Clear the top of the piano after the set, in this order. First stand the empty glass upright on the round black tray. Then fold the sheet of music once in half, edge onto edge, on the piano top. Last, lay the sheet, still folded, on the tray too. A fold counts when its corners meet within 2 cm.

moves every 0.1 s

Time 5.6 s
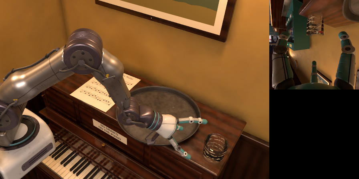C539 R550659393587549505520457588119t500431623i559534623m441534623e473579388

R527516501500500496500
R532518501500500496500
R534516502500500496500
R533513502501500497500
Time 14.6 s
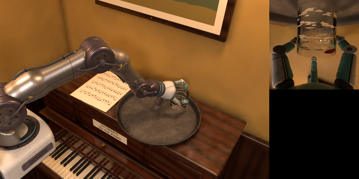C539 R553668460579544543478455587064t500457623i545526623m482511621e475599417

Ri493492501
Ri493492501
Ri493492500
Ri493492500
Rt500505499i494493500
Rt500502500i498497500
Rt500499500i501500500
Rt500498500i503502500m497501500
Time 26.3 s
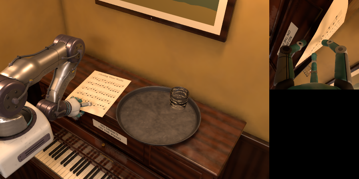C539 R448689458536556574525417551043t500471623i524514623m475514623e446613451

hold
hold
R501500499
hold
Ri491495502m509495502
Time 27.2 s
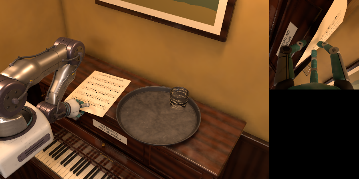C539 R448689458537555575524416549025t500471623i512507625m487507625e445616451

hold
Rm504498499
hold
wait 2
Rt500515501
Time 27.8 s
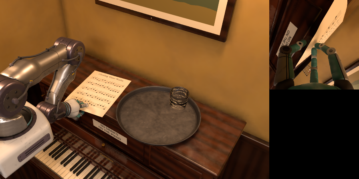C539 R448689458537555575524416549017t500472623i507504623m493504623e445616451

hold
Rt500516500
Rt500514497
hold
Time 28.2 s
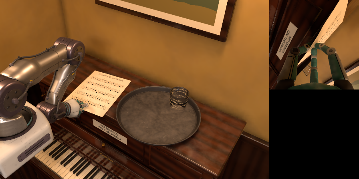C539 R448689458537555575524416549004t500490624i507504623m493504623e445616451

hold
hold
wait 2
R505493508496500502500
R510486516491500505500
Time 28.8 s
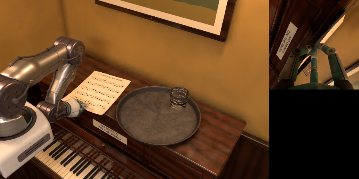C539 R448688459536556574525417551002t500493623i507504623m493504623e445613451

R511478518486500507500
R510472515484500508500
R510464515482500509500
R510459516481500509500
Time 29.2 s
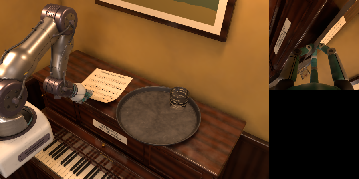C539 R453678467530574561532432566003t500493623i507504623m493504623e442580444

R510455517481500509500
R510452517481500509500
R510450517482500509500
R510450517482500509500
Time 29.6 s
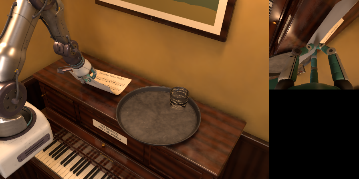C539 R456659474520589540539455581003t500493623i507504623m493504623e434556428

R510450517483500509500
R510450516484500508500
R509450514485500507500
R509450514486500507500
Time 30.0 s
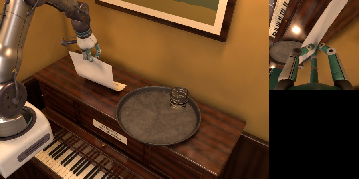C539 R459638481510598520542478588003t500493623i508504623m492504624e433553425

R508451513487500507500
R508454513488500506500
R506464510490500505500
R505476506493500504500
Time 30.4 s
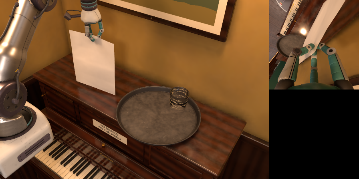C539 R462619486502600504543496590003t500494623i508504623m492504624e436560432

R503489502496500502500
hold
hold
hold
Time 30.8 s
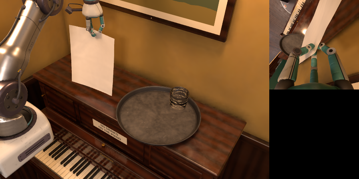C539 R462616487500600500544500590003t500494623i508504623m492504624e438563435

hold
R500500498
hold
hold
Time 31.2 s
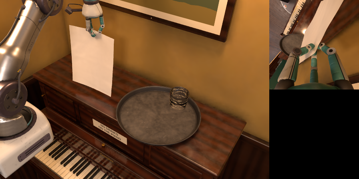C539 R462617487500600500544500590003t500494623i508504623m492504624e438563435

hold
hold
R503504504502500499500
R507509512504500498500
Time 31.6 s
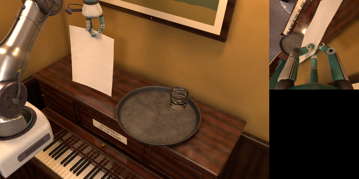C539 R463617488501600501544499590003t500494623i508504623m492504624e438564435

R512516521507500497500
R514522527510500495500
R515528528514500493500
R513532524516500492500
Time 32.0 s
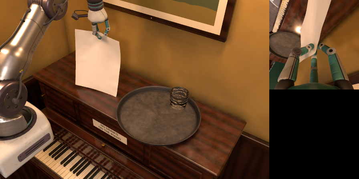C539 R468626499507599513543485589003t500494623i508504623m492504624e439568438

R510533518517501492500
R508534513518500491500
R506534510519500491500
R505535507518500491500
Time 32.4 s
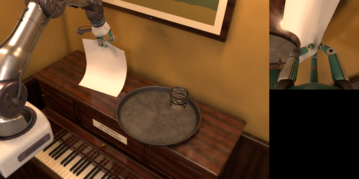C539 R471640506518592536540460583003t500494623i508504623m492504624e438566437

R503535504518500492500
R502536500518500491500
R499536495518500491500
R497536491518500491500
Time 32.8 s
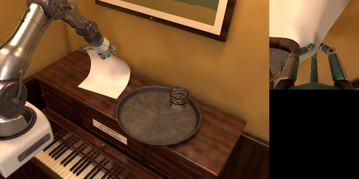C539 R472654508528578556534437570003t500494623i508504623m492504624e439569438

R495537486518500492500
R493537483517500492500
R493536482517500492500
R492534482516500493500
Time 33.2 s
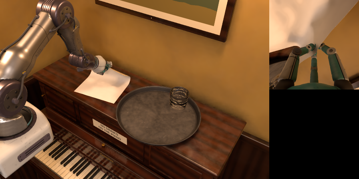C539 R470669503535559572526419553003t500494623i508504623m492504624e442580444

R493529482512500495500
R493522483507500497500
R494516485504500498500
R495512487
